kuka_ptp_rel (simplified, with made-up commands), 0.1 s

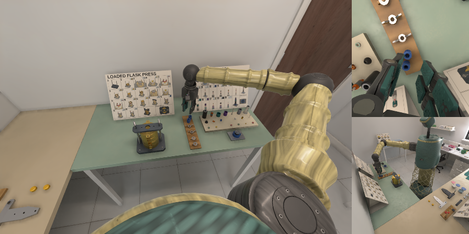R joints 100 78 76 114 91 86 -80, 621 -472 901, -1 1 -100, 90 43 -1, 34. Torso joints 608. Base. Head -33 44. Camera 118 -47 1460, 60 -40 -69, -55 -83 0

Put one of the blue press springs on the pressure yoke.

PTP_REL {A1 -0.48, A2 0.24, A3 -0.61, A4 -0.26, A5 -0.63, A6 -1.07, A7 -2.72}
